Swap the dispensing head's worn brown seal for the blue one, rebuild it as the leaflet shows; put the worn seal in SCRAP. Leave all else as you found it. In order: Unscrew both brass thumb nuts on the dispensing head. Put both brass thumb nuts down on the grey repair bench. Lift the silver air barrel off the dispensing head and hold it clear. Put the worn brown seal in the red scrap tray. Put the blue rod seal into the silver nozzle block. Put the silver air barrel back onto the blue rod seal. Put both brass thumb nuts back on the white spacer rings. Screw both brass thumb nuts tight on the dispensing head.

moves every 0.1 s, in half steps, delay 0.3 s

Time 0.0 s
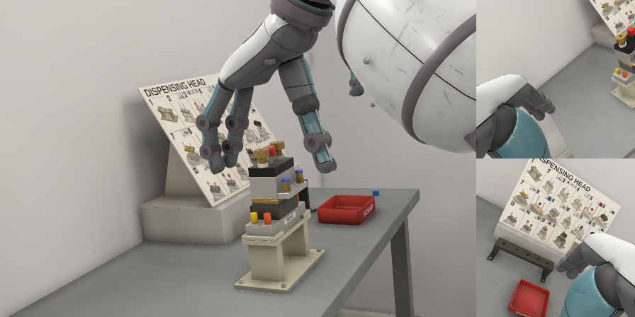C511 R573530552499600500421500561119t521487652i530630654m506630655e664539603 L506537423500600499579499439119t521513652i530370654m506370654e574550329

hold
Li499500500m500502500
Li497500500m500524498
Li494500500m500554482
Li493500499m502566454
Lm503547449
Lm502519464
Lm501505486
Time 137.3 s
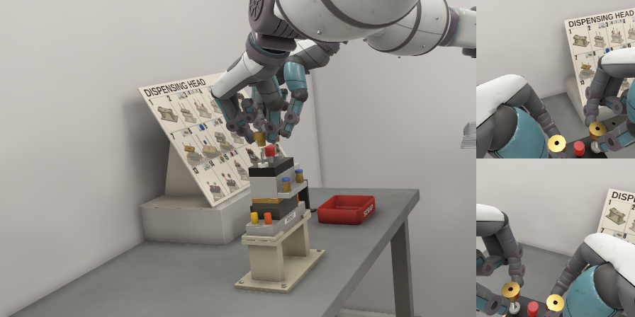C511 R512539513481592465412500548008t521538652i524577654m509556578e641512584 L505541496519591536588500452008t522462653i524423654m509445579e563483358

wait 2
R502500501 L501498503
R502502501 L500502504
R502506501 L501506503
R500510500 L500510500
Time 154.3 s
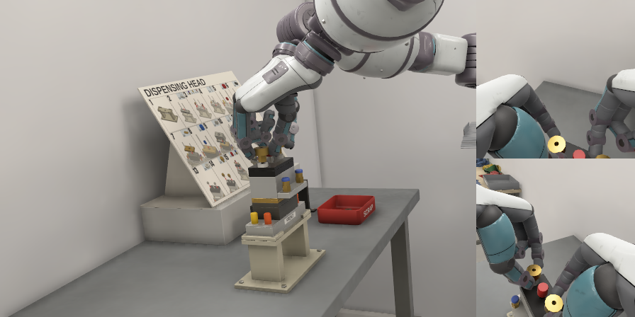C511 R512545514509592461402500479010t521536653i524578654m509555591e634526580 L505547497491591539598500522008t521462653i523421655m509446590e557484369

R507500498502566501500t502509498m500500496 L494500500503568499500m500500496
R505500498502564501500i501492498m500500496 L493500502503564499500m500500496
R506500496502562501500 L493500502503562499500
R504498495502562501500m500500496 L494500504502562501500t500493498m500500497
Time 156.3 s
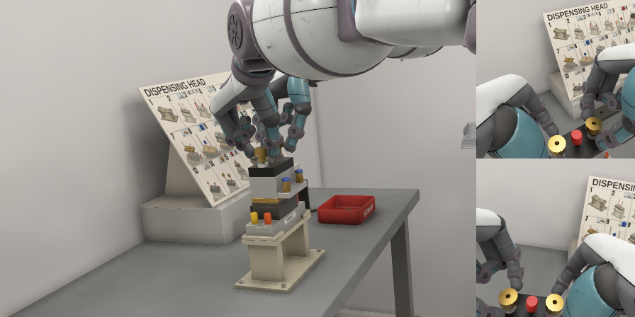C511 R513545513476592469419499559017t521531653i524582655m509554580e640507582 L505547497525591533581499441016t521468653i523415655m509446584e557499357

R493500502496436499500t500504500i500498500m499501507 L506500502499436502500t500497500i500502500m500499504
R492500499496434499500t500506500i500494500 L506500500499434502500t500494500i500505500e487470544
R493502497498430499500i501491500 L506500500497432501500t500491500i501508500
R492500499497436501500t500504500i500496500 L506502502498436499500t501500500i500502500
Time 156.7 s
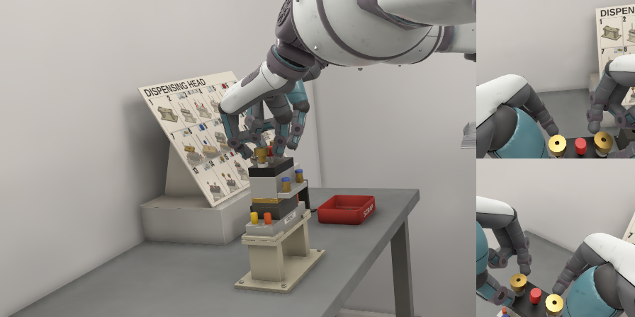C511 R512545514493592462402500518018t521531653i523585655m509554590e642514586 L505547496508591540598499483018t521469653i523414655m509447591e559494357

R496502499498462499500t500501500i500500499m500500499e468538471 L505498504497462501500t501497499i501504499m500500498
R500502500498494499500t500506498i500498499m500500498 L501500503497494501500t501494498i501507498m500501496
R503500499500530500500t501509497i501494498m500499496 L496500499497530501500t500491498i501509498
R506498500500558500500i501493499m500500496 L494498498500556500500m500500496
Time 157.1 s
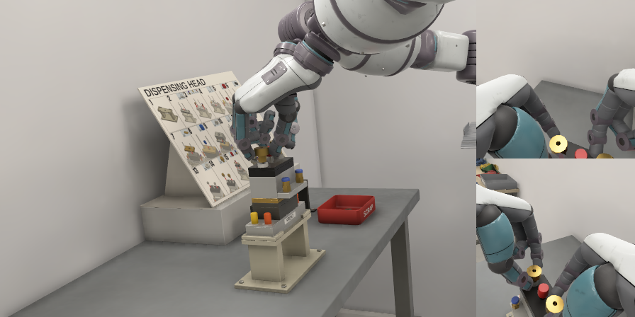C511 R512545514511592462404500473011t521535654i523578655m508555593e635525581 L506547496489591540596499528011t521464653i523420655m509445593e557486367

R508498501500568500500t501509498m500500496 L493498497500568500500m500500496
R506498500499570502500i501493498m500500496 L492500499500570500500m500500496e505554446
R507500498501568503500i501492498m500500496e516456508 L494500500502568501500i501508498m500500496e502550462
R505500498502566501500m500500496 L494500500503566499500m500500496
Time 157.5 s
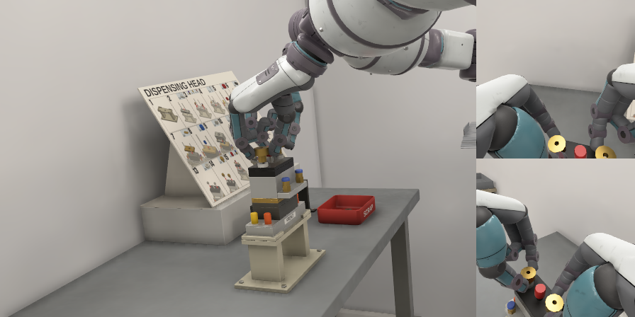C511 R512545514501591460400500498009t521537653i524578654m508555589e638524584 L505547497499592540600500503007t522461652i523421654m509446588e557488364

R505500498502564501500m500500496 L493500502503564499500
R506498496502564501500e482456474 L492500503503564499500m500500496
R504500495503564499500t502509498m500500496 L494500504503564499500
R504498495501564498500e463460452 L494500504503564499500
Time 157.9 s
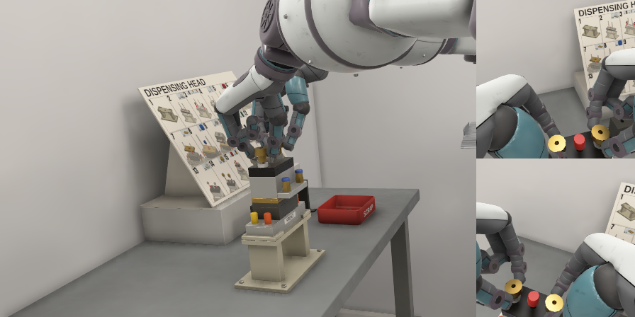C511 R513545514481591464411500545009t521537653i524577654m508555584e642515586 L505547497518592535590499455007t522461652i523421655m509446583e558497356

R502498494503564499500 L496500505503566499500m500498498
R502498494503568499500m500501499e451464432 L497500507500570500500
R502498494503566499500t502506499i501495499 L497500507501566498500t501495499i501506499m500499500
R500498496503542499500t500502500i500499500m500500501 L499500504501540498500t500499500i500502500m500501501
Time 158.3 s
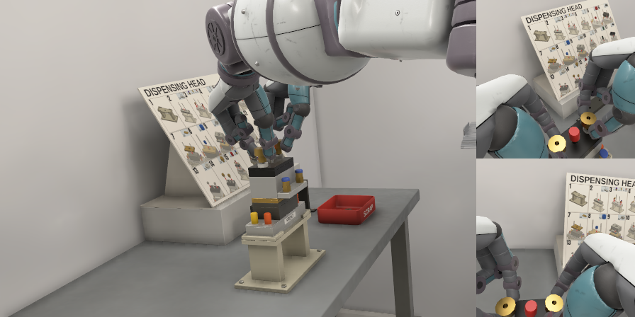C511 R513545513467591475440500580009t521537653i524577654m508555580e637508580 L504547497532592524560500420007t522461652i523421655m509446580e554502360

R501500498501508496500t501500500i500501500m500499501 L500500500501506498500t500501500i500499500
R500500504501470496500t501499500e520504527 L503500497500470500500m500501501
R498500506501442498500i500501500 L504500495500442500500t500501500e529490440
R497500507500430500500t500499500i500501500 L505498493500430500500t500501500i500499500
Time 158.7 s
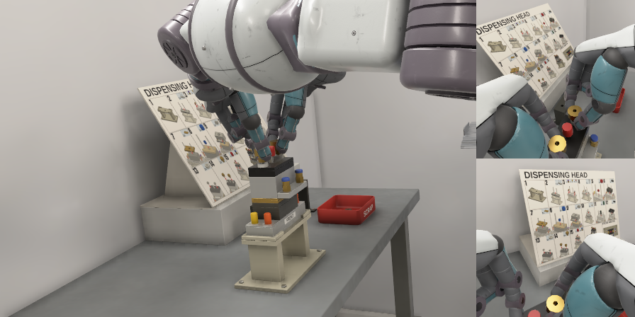C511 R513545513460591489472499596010t520536653i524578655m508555580e629503568 L504547497539591511528500404009t522462653i523421655m509445579e549505371

R498502506498432499500t500497500i499504500e548534561 L507498494500432500500t500503500i500497500
R496502505498434499500t500496500i499504500e542520548 L506500496502436501500t500504500i499496500
R496502505498436499500 L506500496500436500500e522474476
R494498504496436499500i500503500m500499503e523532530 L507498498499436502500t500502500m500501505
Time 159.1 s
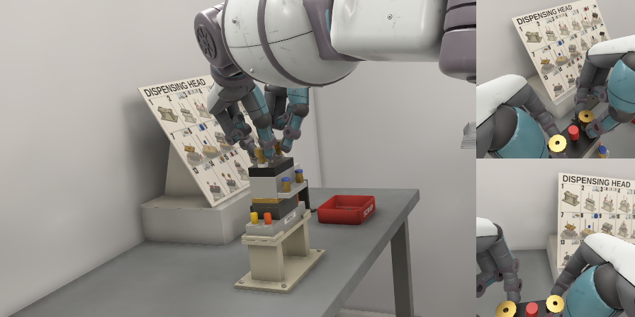C511 R513545513468592476437499578012t521535653i524579655m508555580e635506577 L504547497532591525563499423011t522463653i523418655m509445580e553503361

R494500504496434499500m500500507 L507500498499436502500t500502500m500500507
R492500503497434501500i500502500m500500508 L508500501499436502500m500501509e503472514
R493502502497432501500t500503500i500498500m500500510 L506502500497434501500t500498501i501503500m499500509e493478529
R491502501496430499500t500505500i500494500 L504500500499430502500t500494501i501506500e487474544
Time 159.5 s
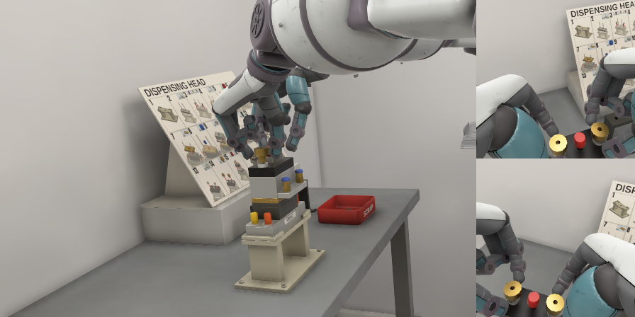C511 R512545513484592465409500542018t521531653i523584655m508554582e642511585 L505547496517591537591499459016t522467653i522415655m509446583e558497356

R492498499496430499500i501490500 L506498502499430502500t500496500
R493500497496436500500t500504500i500495500m500501501 L507502503497436501500t500495500i500505500
R494498498497460501500t500501500i500500499 L505500504497460501500t500497499i500503499m500499499
R500502500498492499500t501504499i501498499m500500498 L501500503497492501500t501493498i501506498m500500497
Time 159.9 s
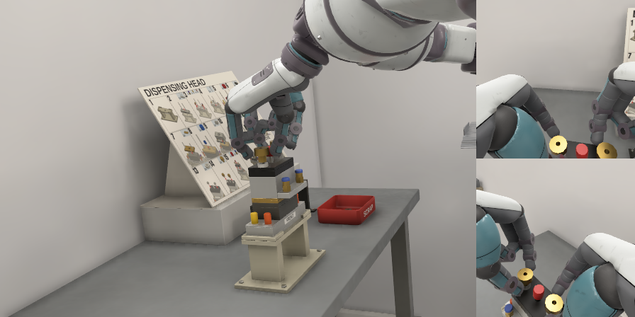C511 R512545514503592461400500494013t521534653i523581655m509554593e639521585 L505547496498591541600500507012t522464654i523419655m508446593e558492360

R504500500500530500500t501507498i501494498m500499496e527476525 L496500499498530499500t501492497i501508497m500501496
R506500500500558500500t501508498i501493498 L494500498500556500500t501492498m500500496e505552442
R509498499500570500500t501508498i501493498m500500496 L494498498500568500500t501492498i501508498m500500496
R507500498500570500500m500500496e527460519 L494500498500572500500m500500496
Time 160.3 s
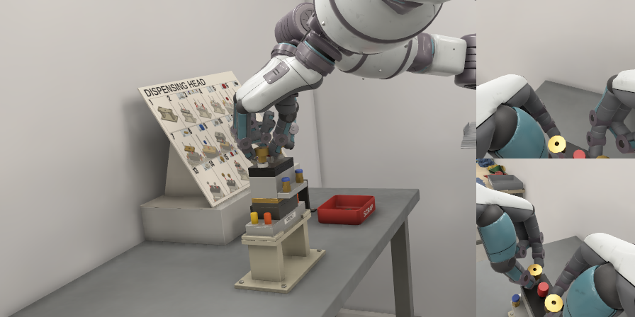C511 R512546514510591461403500474010t521536653i524578654m509554592e634527580 L505547497490591539597500525008t521462653i523421654m508446591e556486369

R507500498501568503500m500500496e511476506 L494498500502570501500m500500496
R505498498501566503500m500500496 L493498502503566499500m500500496
R506498496502564501500m500500496 L493500502503564499500
R506498496502564501500 L494498504503564499500m500500496
